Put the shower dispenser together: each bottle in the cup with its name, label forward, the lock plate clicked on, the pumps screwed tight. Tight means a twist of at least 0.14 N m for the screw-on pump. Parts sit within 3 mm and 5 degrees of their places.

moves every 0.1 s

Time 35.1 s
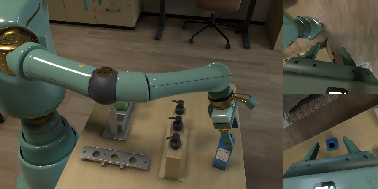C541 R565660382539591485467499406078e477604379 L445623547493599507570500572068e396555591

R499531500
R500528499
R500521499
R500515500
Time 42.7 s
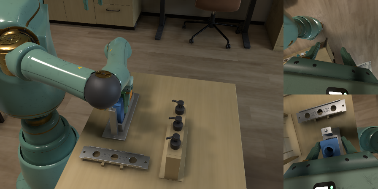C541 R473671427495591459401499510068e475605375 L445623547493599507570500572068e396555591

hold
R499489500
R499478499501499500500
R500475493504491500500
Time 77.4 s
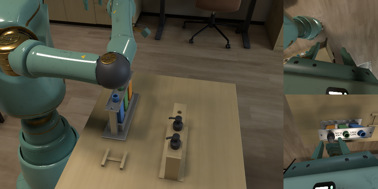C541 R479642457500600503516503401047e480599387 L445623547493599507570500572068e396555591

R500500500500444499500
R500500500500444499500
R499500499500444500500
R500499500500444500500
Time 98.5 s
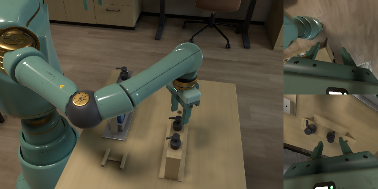C541 R530651400500600498450502587052e466611363 L445623547493599507570500572068e396555591

R498527500
R499524500
R500517500
R500508500
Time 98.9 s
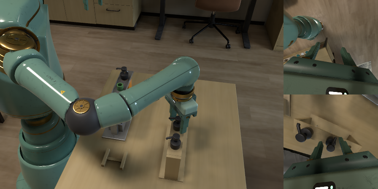C541 R530661400501600498450502587052e465615363 L445623547493599507570500572068e396555591

hold
R499500500
R499500500500500500460
R499500500500500500460
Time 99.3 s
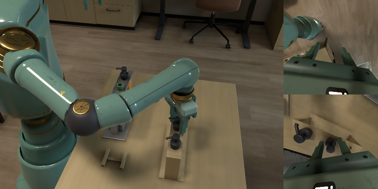C541 R530662401501600498450502587033e464616363 L445623547493599507570500572068e396555591

R500499500500500500460
R500499500500500500490
R500498500500500500490
R499493500500500500490
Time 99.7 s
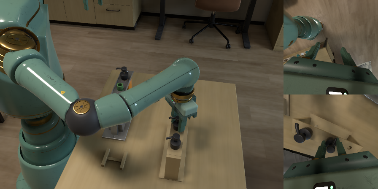C541 R530661401501600498450502587031e465616363 L445623547493599507570500572068e396555591

R499487500
R499480500
R500476500
R500479500
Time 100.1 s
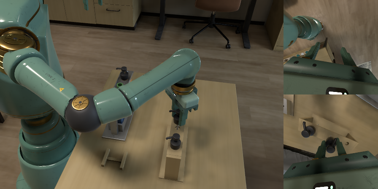C541 R530653400501600498450502587031e465612363 L445623547493599507570500572068e396555591

R499486500
R499493500
hold
hold
hold
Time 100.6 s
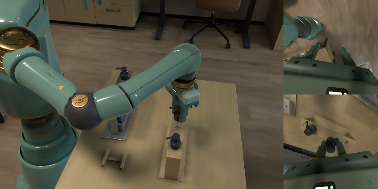C541 R530650400501600498450502587031e465610363 L445623547493599507570500572068e396555591

R500490500
R501478500
R500465499
R499456499
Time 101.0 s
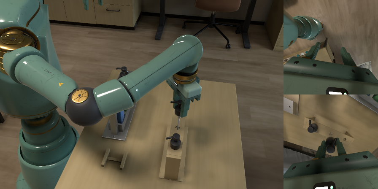C541 R530642400501600498450502587031e466606364 L445623547493599507570500572068e396555591

R498452500500498500500e501466503
R497454501500495500500e499463503
R495460502500488500500e498468503
R493468505500480500500e497475504
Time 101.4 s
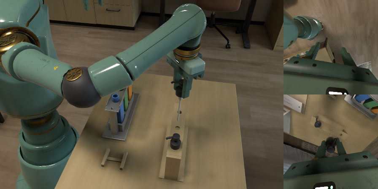C541 R529623401501600498443502582031e466593365 L445623547493599507570500572068e396555591

R491477507500472500500
R490484509499467500500
R490487510499463500500
R489490510500461500500
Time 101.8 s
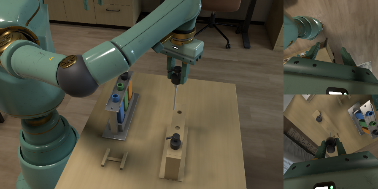C541 R523615405502600498412503547031e465586365 L445623547492599507570500572068e396555591

R488492510500459500500
R487494511500456500500
R487496512500454500500
R486498512500453500500
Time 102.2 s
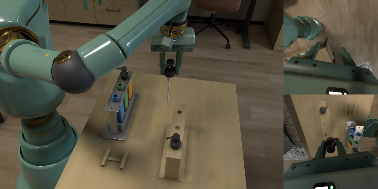C541 R516613409503600500401503485031e463583365 L445623547493599507570500572068e396555591

R485500512499452500500
R486500512500451500500
R486500512500451500500
R487500513500451500500
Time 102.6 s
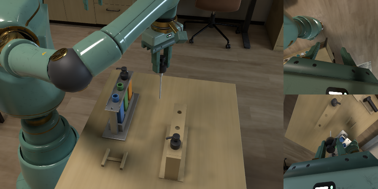C541 R509613412503600501429503429031e462581364 L445623547493599507570500572068e396555591

R486500513500450500500
R485500512500450500500
R485500512500451500500
R485501513500450500500
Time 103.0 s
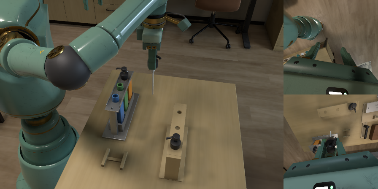C541 R503613415502600502504502400031e461580364 L445623547493599507570500572068e396555591

R485501513500450500500
R486501513500450500500
R486501513500450500500
R486501513500450500500
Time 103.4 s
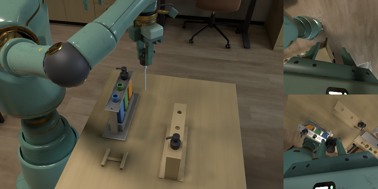C541 R499614419500600503571502429031e460578364 L445623547493599507570500572068e396555591

R485501512500449500500
R485501512499450500500
R485501513499450500500
R485500513500451500500
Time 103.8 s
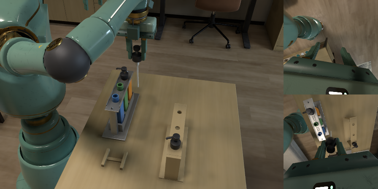C541 R496615425499600501600501496031e461576365 L445623547493599507570500572068e396555591

R486500513500450500500
R486501512500450500500
R487501512500450500500
R486501512500451501500
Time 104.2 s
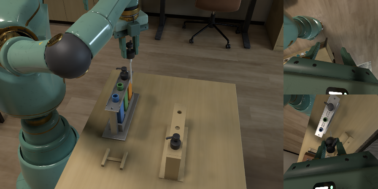C541 R492615432499600499577501564031e461575367 L445623547493599507570500572068e396555591

R486501512500451501500
R486502512500451500500
R487503512500452500500
R487503511499453500500
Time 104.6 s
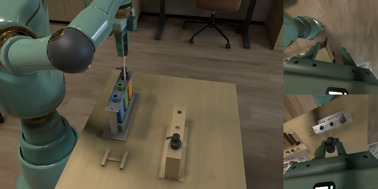C541 R487616439500600499524501597031e463573369 L445623547493599507570500572068e396555591

R488504511500455500500
R488507510500460500500
R492510507500472500500
R495511504500485500500
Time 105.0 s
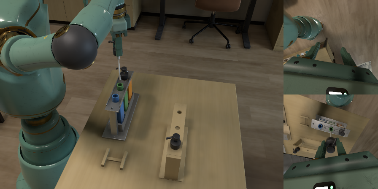C541 R481619445501600498460502591031e464573372 L445623547493599507570500572068e396555591

R498508501500493500500
hold
hold
hold
R500504500
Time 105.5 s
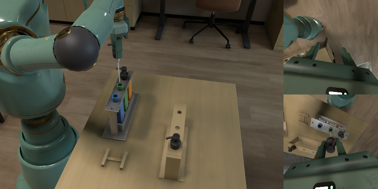C541 R480621446501600498454502589031e465574372 L445623547493599507570500572068e396555591

R501509501500500501500
R501513501
R501517500
R500524499500499500500
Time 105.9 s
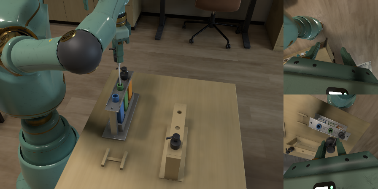C541 R481627446500600498454502589031e466576372 L445623547493599507570500572068e396555591

R499531500500498500500e504511499
R499535500500498500500
R499534500500498500500
R499529500500498500500
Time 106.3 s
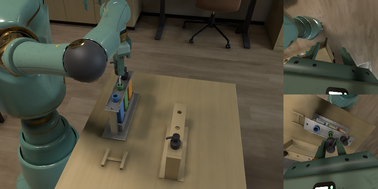C541 R481641446500600497451502587031e468582372 L445623547493599507570500572068e396555591

R498524499500498500500
R499518499500498499500
R499514500
R499507500500499500500
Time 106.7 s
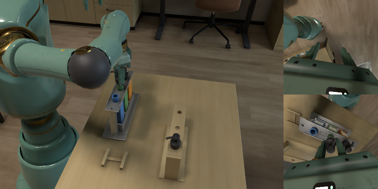C541 R480650446500600497449503586031e470586372 L445623547493599507570500572068e396555591

R500502500
hold
hold
R500502499
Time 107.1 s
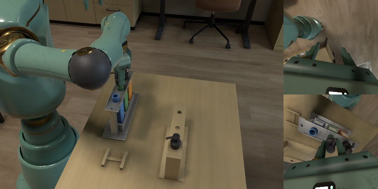C541 R480650446500600497449502586031e470586372 L445623547493599507570500572068e396555591

R500505499501500500500
R500507499
R500508500
R500508500
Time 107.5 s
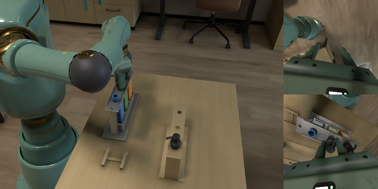C541 R480654446500600498449502586031e470588371 L445623547493599507570500572068e396555591

R500507500
R500504500
R500503500500502500500
R500503500500513500500
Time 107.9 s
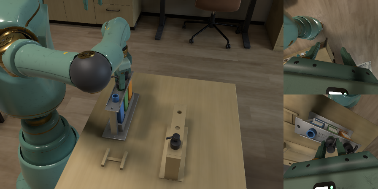C541 R480655446500600498451502587031e470589372 L444623547493599507570500572068e396555591

R500502500500527501500
R500502500500542501500
R500501500500553500500
R499501500500557500500
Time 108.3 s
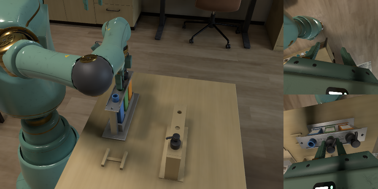C541 R482655444499600498513502599031e471591372 L445623547493599507570500572068e396555591

R499500499501558500500
R500500499501559500500
R500500500500558500500
R500500501500558500500
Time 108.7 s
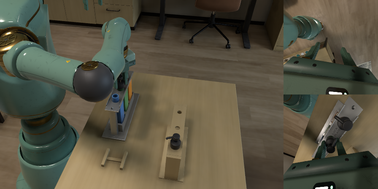C541 R482655441498600499584502554031e471595371 L445623547493599507570500572068e396555591

R500501501500558500500e501506500
R500500500501557500500
R500500500501558500500
R500501501500558500500
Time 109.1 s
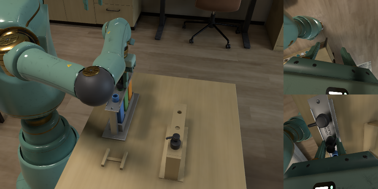C541 R480655439498600502599503483031e471598371 L445623547493599507570500572068e396555591

R500501501500557500500
R500501500500558500500
R500501500500558500500
R500501500500558500500
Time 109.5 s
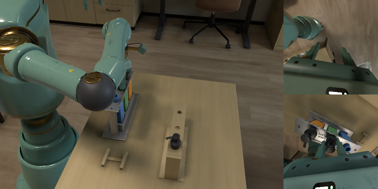C541 R476655440499600503543503410031e472602371 L445623547493599507570500572068e396555591

R499501500500557500500
R499501500500558500500
R500501500500558500500
R500501500500558500500
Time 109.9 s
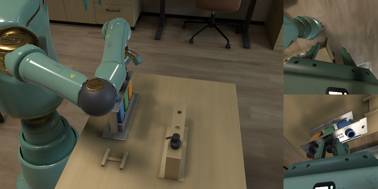C541 R475655443502600502460502408031e472607371 L445623547493599507570500572068e396555591

R500501500500557500500
R500500500500558500500e500508501
R500500500500557500500
R500500500500557500500
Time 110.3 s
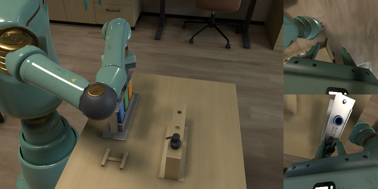C541 R476655445502600500405502469031e472611371 L445623547493599507570500572068e396555591

R500500500500554500500
R500500500500544500500
R500500501500531500500
R500500501500516500500
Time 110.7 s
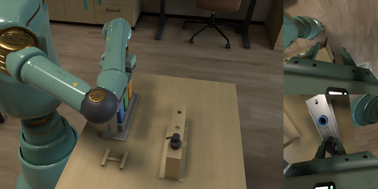C541 R478655446501600498403502525031e472615372 L445623547493599507570500572068e396555591

hold
hold
R499500500501500499516
hold
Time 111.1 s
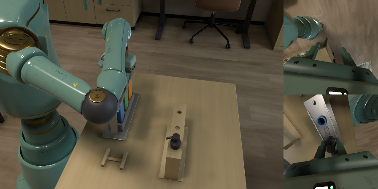C541 R478655446502600499404502527046e472616372 L445623547493599507570500572068e396555591

hold
R500500500
R500498500
R500490500500499500500
R500480500500498500500
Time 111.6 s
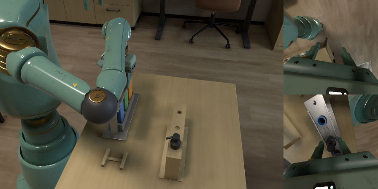C541 R478654447502600499404502527047e472615372 L445623547493599507570500572068e396555591

R500473499500495500500
R500472499500489500500
R500479500500474500500
R499489500500459500500
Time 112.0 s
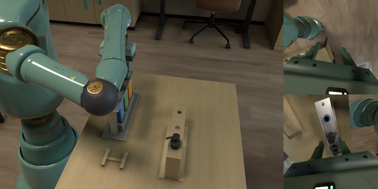C541 R477643446502600500400502507047e473608373 L445623547493599507570500572068e396555591

R499496500500450500500
R499499499500445500500
R500500500500444500500
R500500500500443500500
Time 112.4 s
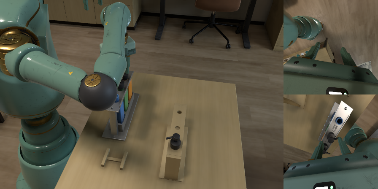C541 R475642444502600501424502435047e472603372 L445623547493599507570500572068e396555591

R500500500500443499500
R499500500500443499500
R499499500500443500500
R500499500500443500500
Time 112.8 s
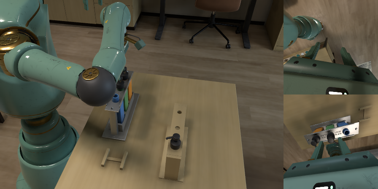C541 R475642441501600502498502400047e472599372 L445623547493599507570500572068e396555591

R500499500501443500500
R500500499501443500500
R499500499500443500500
R499499500500443499500
